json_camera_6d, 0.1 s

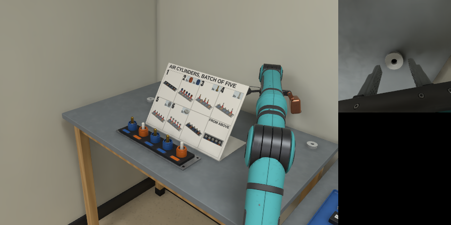R 417 43 1357, -1 90 43, 22 -42 88, 56. Base. Camera 664, 1 -90 -43
{"arm": {"position": [0.417, 0.043, 1.357], "rotation": [-0.976, -0.105, 0.191, 0.218, -0.421, 0.881], "gripper": 0.056}, "base": [0.000, 0.000, 0.000]}

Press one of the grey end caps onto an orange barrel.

{"arm": {"position": [0.417, 0.044, 1.358], "rotation": [-0.976, -0.106, 0.190, 0.217, -0.421, 0.881], "gripper": 0.056}, "base": [0.000, 0.000, 0.000]}
